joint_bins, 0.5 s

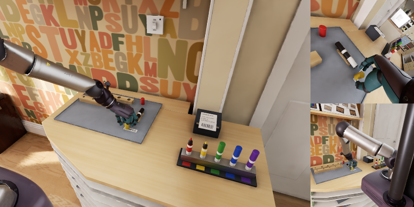R joints -36 67 -45 91 9 28 79, 594 -58 41, 0 0 -100, 32 -95 0, 39, tips 15 20 124, 24 74 126, 7 74 125, -10 40 66, -22 39 59. Torso joints 705. Base. Camera 18 -400 643, 76 26 -59, 32 -95 0

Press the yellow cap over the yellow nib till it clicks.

128 128 128 128 128 128 128 54 128 135 128 128 118 128 128 120 128 128 128 128 128 128 128 128 128 128 128
